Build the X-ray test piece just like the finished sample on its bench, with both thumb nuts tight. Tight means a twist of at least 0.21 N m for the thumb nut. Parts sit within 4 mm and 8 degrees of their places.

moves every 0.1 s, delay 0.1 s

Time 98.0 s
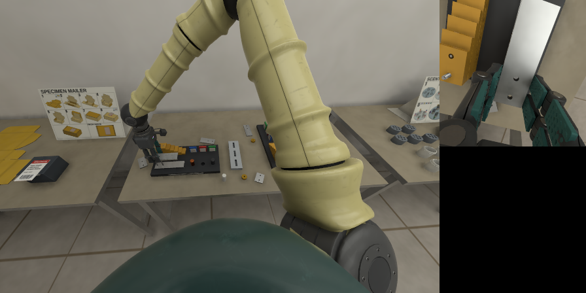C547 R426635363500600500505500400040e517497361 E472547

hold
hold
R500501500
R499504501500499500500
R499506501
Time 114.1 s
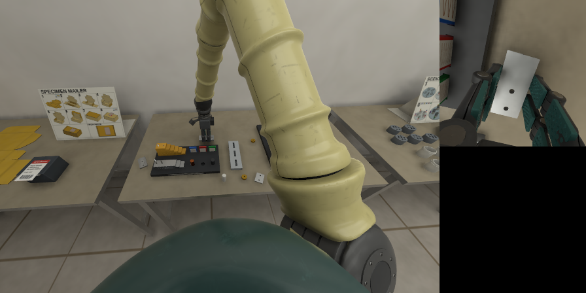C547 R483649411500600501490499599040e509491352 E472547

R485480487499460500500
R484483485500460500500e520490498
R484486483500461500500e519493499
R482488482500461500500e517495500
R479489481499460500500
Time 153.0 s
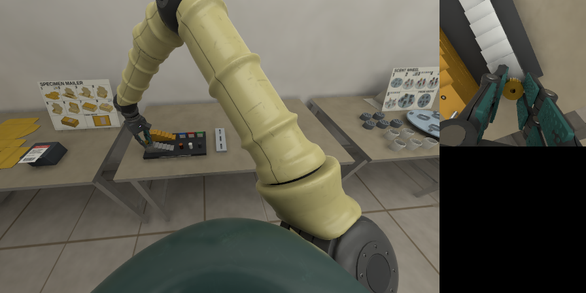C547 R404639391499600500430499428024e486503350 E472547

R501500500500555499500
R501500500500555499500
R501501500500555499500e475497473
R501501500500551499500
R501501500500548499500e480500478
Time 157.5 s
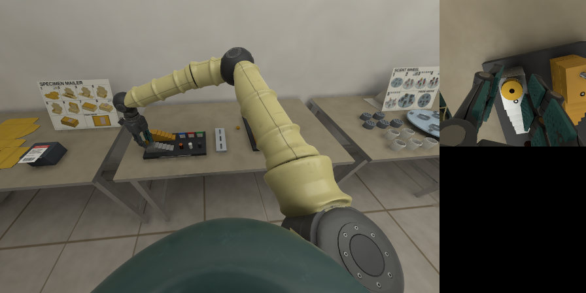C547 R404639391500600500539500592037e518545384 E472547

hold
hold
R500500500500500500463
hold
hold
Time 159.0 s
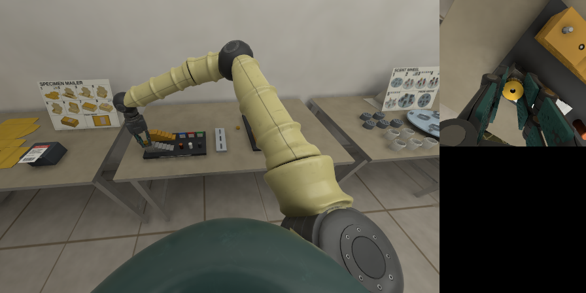C547 R404639391500600500593500536024e517540382 E472547

R500500500500553499500e494487494
R501500500500554499500
R501500500500555500500e493484492
R501500500500555499500
R501500500500555499500e490484491
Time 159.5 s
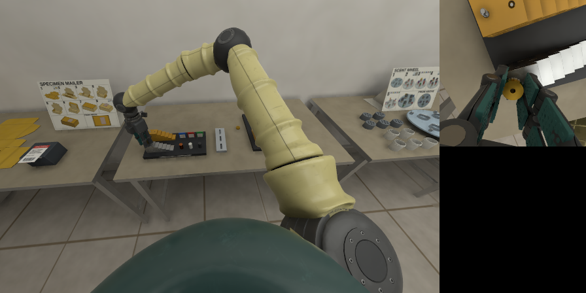C547 R404639391500600500580500441024e513532379 E472547

R500500500500555499500
R500500499500555499500e488482488
R500500499500555499500
R500500499500556499500e486482486
R501500499500557499500
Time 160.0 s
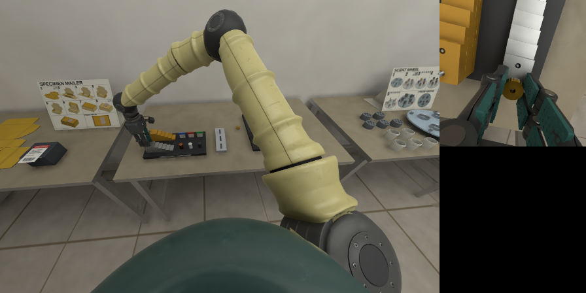C547 R404639391499600500491500400024e507522373 E472547

R501500499500557499500
R501500499500557499500e482481481
R501500499500557499500
R501500499500557499500e480482479
R501500499500558499500
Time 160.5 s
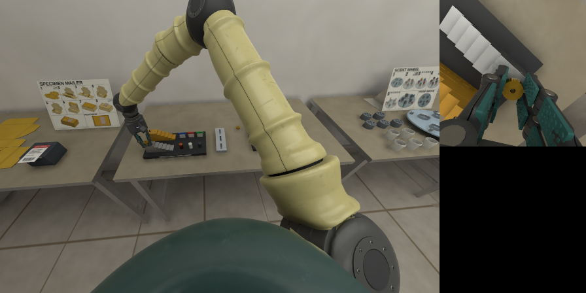C547 R404639391500600500409500460024e498512363 E472547

R501500499500558499500
R500500499500557499500e476485474
R500500499500557499500
R500500499500557499500
R500500499500557499500e474490471
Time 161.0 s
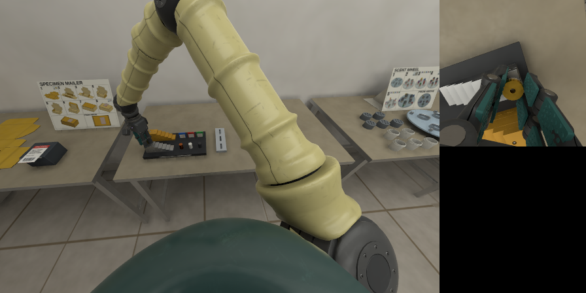C547 R404639391499600500421500561024e486504351 E472547

R500500499500550499500
R500500499500539499515
R500500499500524499513
R500500499500510499500
hold
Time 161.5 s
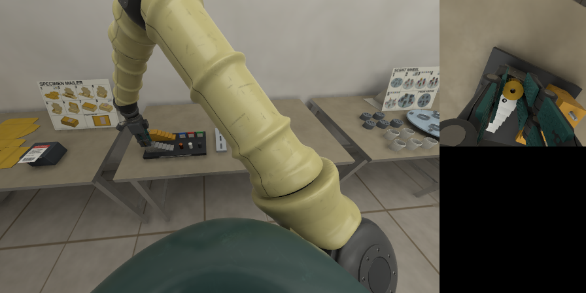C547 R404639391500600500480500598024e476500339 E472547

hold
hold
R500499500
hold
R500500500500499500500
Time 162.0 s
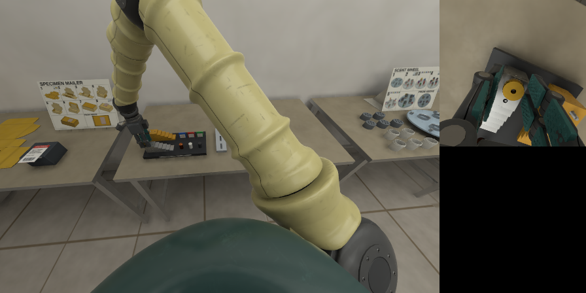C547 R404639391500600500480500598037e475500338 E472547

R500500500500487500500e508502510
R500500500500470500500
R500500501500456500500
R500500500500447500500e524508527
R500499499500443500500
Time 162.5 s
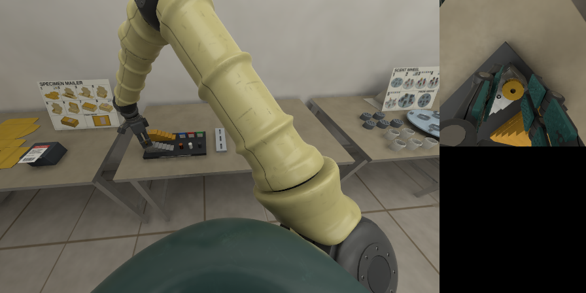C547 R404639391500600500436500577037e480501344 E472547

R501500500499443500500
R500500500499443500500e525516528
R500500499500443500500
R500500500500443500500e523517524
R499500499500443500500
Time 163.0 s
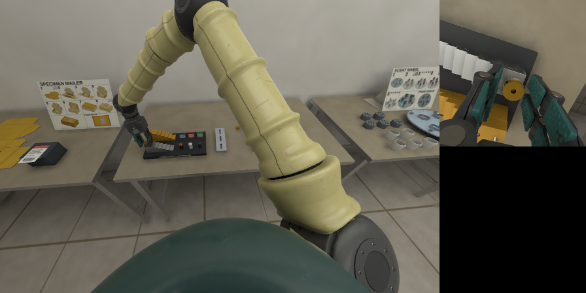C547 R404639391500600500402500480037e494508358 E472547

R500500500500443500500e521520522
R500500500500442500500
R500500500499443500500
R499500500499443500500e516522518
R500501500500443500500
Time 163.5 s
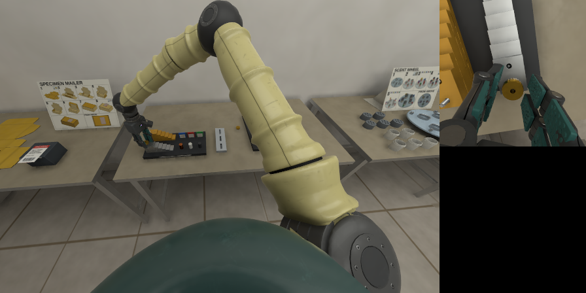C547 R404639391500600500470500405037e504518369 E472547

R500501501500445500500e514520514
R500500499500446500500
R500500499500445500500e512519512
R499499500500445500500
R500501500500446500500e510518510
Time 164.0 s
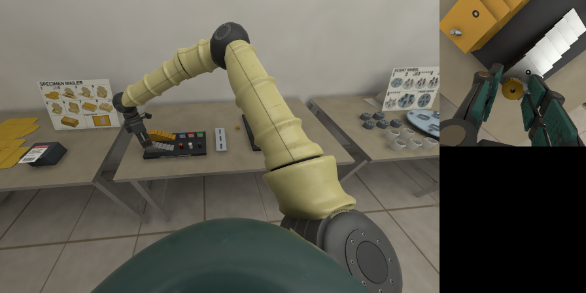C547 R404639391500600500567500426037e511529377 E472547

R500500500500446500500
R500500500499447500500e508515507
R499499500499448500500e507516507
R500501499500448500500
R500500499500447500500e506513505
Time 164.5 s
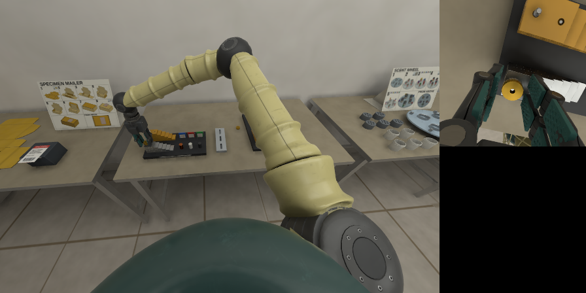C547 R404639391500600500597500525037e516539381 E472547

R500500499500448500500
R500500500500448500500e506513505
R500500500500455500500
R500501499500464500500
R499499499500478500500e502506502
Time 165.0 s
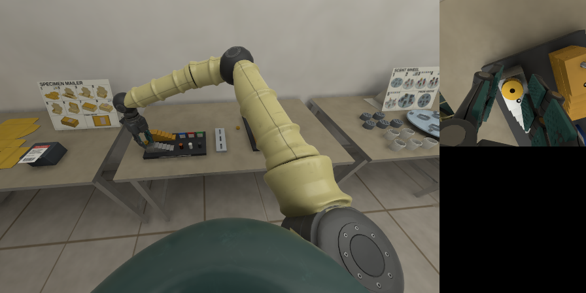C547 R404640391500600500544500590037e518545384 E472547

R500499499500491500500
hold
hold
R500500500500501500463
hold
hold
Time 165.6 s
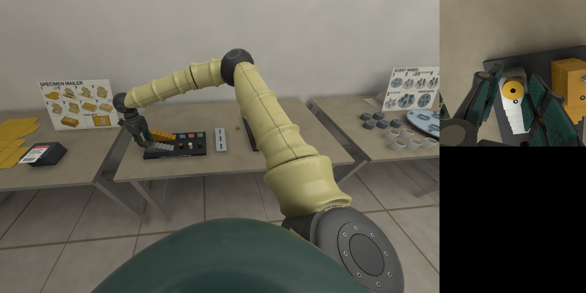C547 R404640391500600500537500593037e518546384 E472547

hold
hold
hold
hold
hold
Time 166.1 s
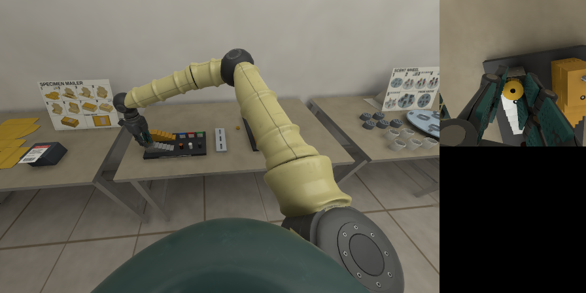C547 R404640391500600500537500593024e518546384 E472547

R500500500500501500500
R500500500500514500500
R500500499500532500500
R500500499500544500500e497489496
R500500500500549500500e497490496
R501500500500552500500e496489496
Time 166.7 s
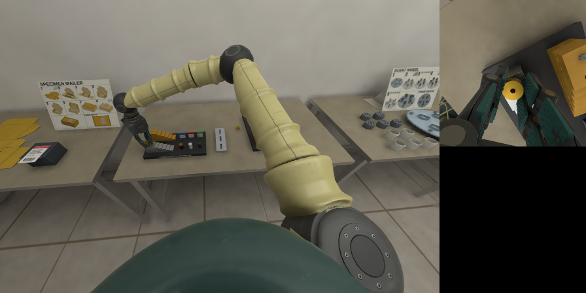C547 R404639391500600500571500571024e517543383 E472547

R500500500500552500500
R500500500500552500500e494487495
R500500500500552500500
R500500500500553499500e493486493
R500500500500554499500
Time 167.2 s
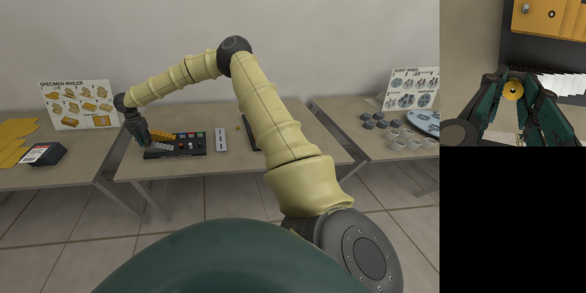C547 R404640391499600500598500482024e515536380 E472547

R500500500500554499500e493485492
R501500500500554499500
R501500500500555499500e489482489
R501500500500555499500
R501500500500555499500e488482488
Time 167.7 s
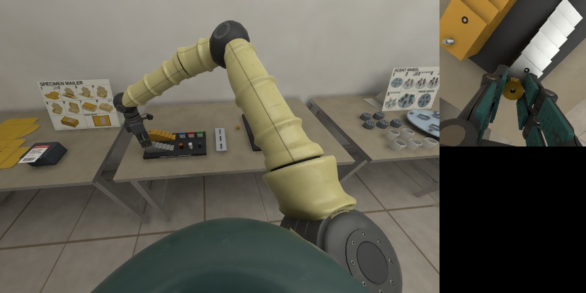C547 R404639391499600500537500407024e510527376 E472547

R501500500500556499500
R501500500500557499500e485481485
R501500499500557499500
R501500499500557499500e482481481
R501500499500558499500
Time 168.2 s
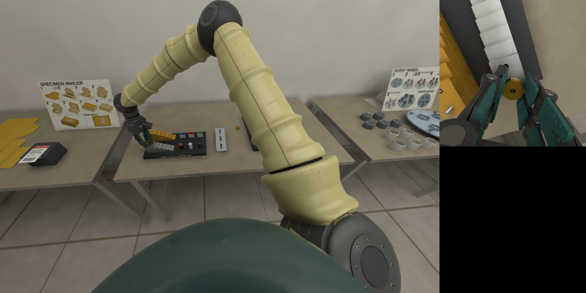C547 R404640391499600500439500421024e503517368 E472547

R501500499500558499500e479482479
R501500499500557499500
R501500499500557499500
R501500499500557499500e476485474
R501500499500558499500
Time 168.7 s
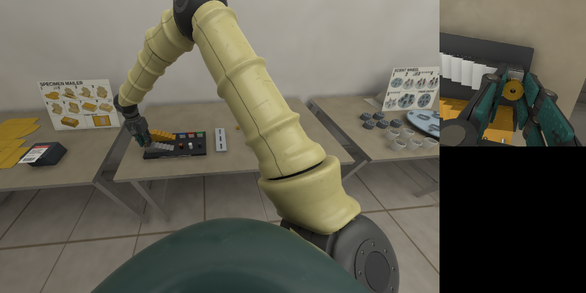C547 R404640391499600500401499516024e492507357 E472547

R500500499500558499500
R500500499500556499500e474490473
R500500499500547499500
R500500499500537499514
R500500500500521499513
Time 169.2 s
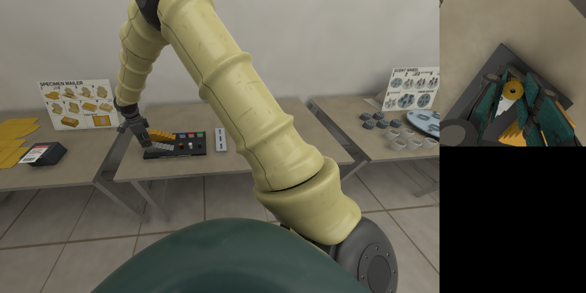C547 R404640391500600500462500592024e480501344 E472547

hold
R500499500500501500500
R500500500500498500500
R500500499500483500500
R500500499500466500500e516505518
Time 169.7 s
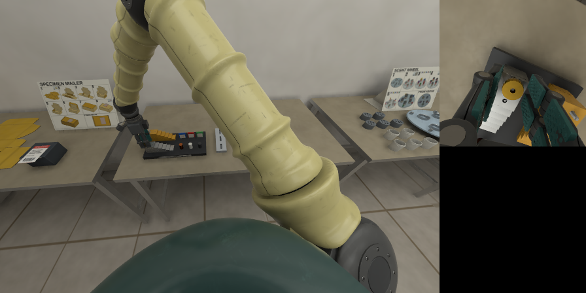C547 R404640391500600500479500598037e476501340 E472547

R500500500500454500500
R501500501500446500500e525510528
R500500500500443500500
R500499500500443500500e525514528
R500500499500443500500
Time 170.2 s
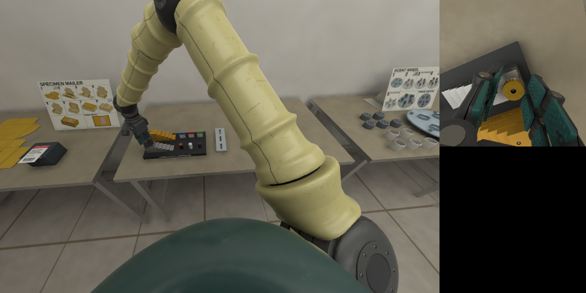C547 R404640391500600500413500548037e487505352 E472547

R500500500499443500500
R500501500499443500500e522520525
R499500500500443500500
R500500500500443500500e520520521
R500500499500443500500
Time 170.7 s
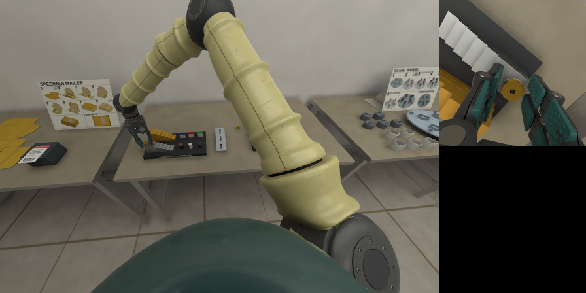C547 R404640391500600500415500447037e499514365 E472547

R500500500500444500500e517521518
R500500500500444500500
R500500500499445500500
R500500499499446500500e513520513
R500500500500446500500
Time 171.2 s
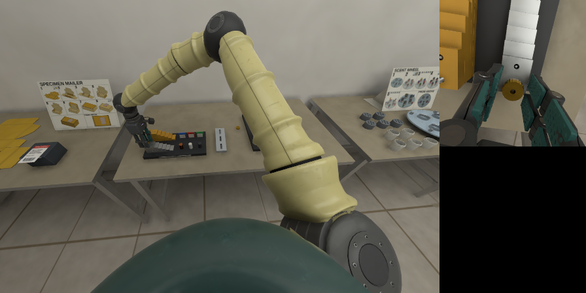C547 R404640391500600500504500400037e508524374 E472547

R500500500500445500500e511518511
R500499499500445500500
R500500500500445500500e510517509
R500500499500446500500
R500500500500447500500e509517508
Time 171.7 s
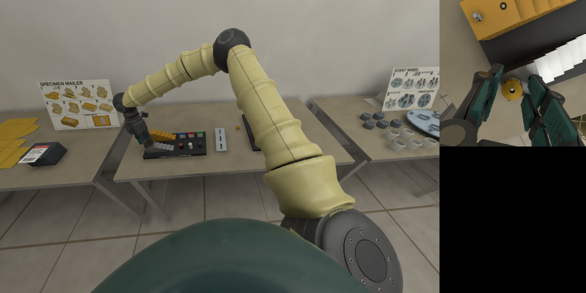C547 R404639391500600500587500451037e513533379 E472547

R500500500500448500500
R500501500499448500500
R500500500499448500500e507515506
R500500499500448500500
R500500499500449500500e505512504
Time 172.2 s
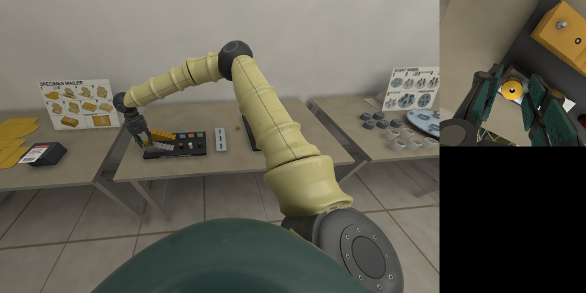C547 R404639391500600500584500554037e518543383 E472547

R499500499500455500500
R499501499500465500500
R500500500500480500500
R500500500500493500500
hold
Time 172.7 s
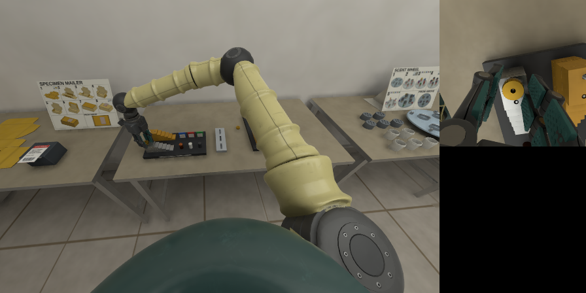C547 R404639391500600500538500593037e518545384 E472547

R500500500500500500500
hold
R500499499500500500463
Re502502501
hold
hold
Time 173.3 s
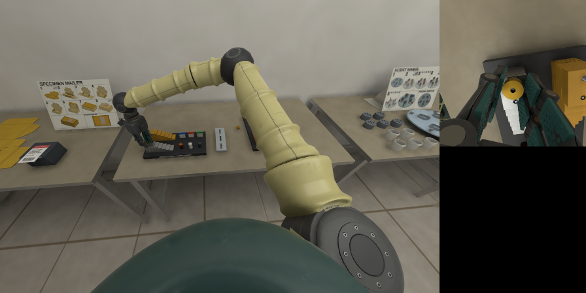C547 R404639391500600500537500593025e518546384 E472547

R500500500500502500500
R500500500500516500500
R500501500500533500500e498494498
R500501500500545500500
R500501500500550500500e498491497
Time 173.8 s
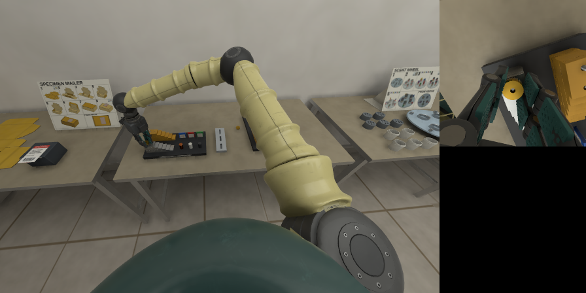C547 R404639391500600500558500581024e518544384 E472547

R500501500500552500500
R500501500500552500500e496487495
R500501500500552500500
R501500500500552500500e496487495
R501500500500553500500
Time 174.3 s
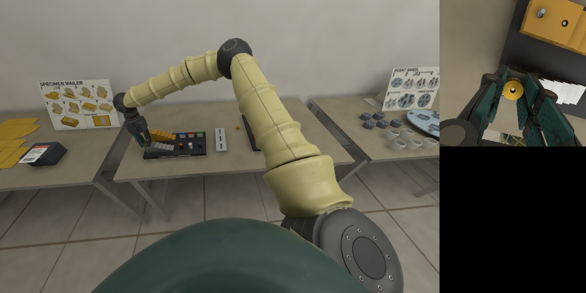C547 R404639391500600500600500500024e515538381 E472547

R501500500500554500500e493485493
R500500500501555499500e492485492
R500500500501555499500
R500500500500555499500
R500500500500554499500e489483489
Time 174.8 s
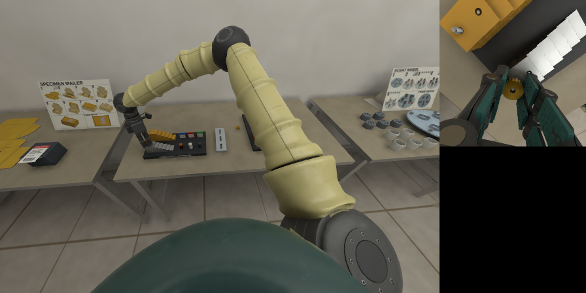C547 R404640391500600500544500410024e510528376 E472547

R501500499500554499500
R501500499500555500500e487481487
R500500499500555499500
R500500499500556499500e484482484
R500500499500557499500
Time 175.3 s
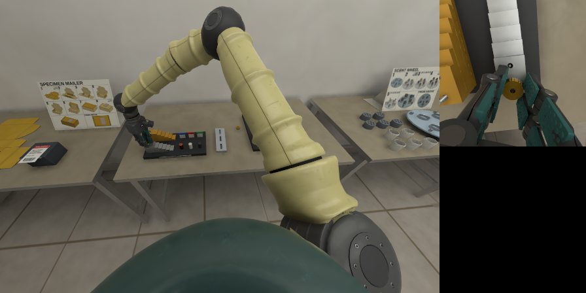C547 R404640391500600500456500410024e505520371 E472547

R500500499500557499500e482480480
R500500499500557499500
R500500499500558499500e479481477
R500500499500558499500
R500500499500557499500e477484475
